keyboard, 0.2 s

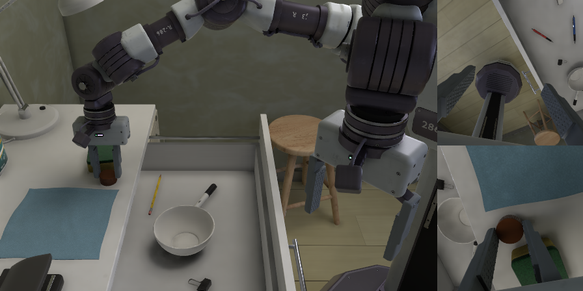R -250 610 767, 0 99 -14, -100 0 1, 36. L 167 394 398, 0 100 0, -70 0 71, 104. Camera 830, 0 57 82, 100 0 0

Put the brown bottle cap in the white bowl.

R> r19 x36
